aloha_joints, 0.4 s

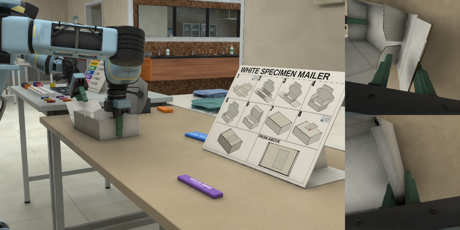R joints 110 25 -106 100 83 -73 76, 468 -92 25, 0 0 -100, 0 -100 0, 9. L joints 110 65 -106 101 -46 51 -169, 471 243 90, 0 -73 -68, 0 68 -73, 35. Torso joints 424. Base. Camera -138 -1355 331, 54 82 -17, 83 -55 0
[1.919, 1.142, -1.844, 1.757, -0.808, 0.883, -2.957, 0.32, 1.925, 0.444, -1.849, 1.745, 1.443, -1.279, 1.333, 0.08, 0.424, 0.000, 0.000, 0.000]

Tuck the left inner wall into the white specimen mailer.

[1.915, 1.140, -1.845, 1.763, -0.814, 0.867, -2.946, 0.00, 1.915, 0.443, -1.853, 1.738, 1.440, -1.269, 1.329, 0.06, 0.424, 0.000, 0.000, 0.000]
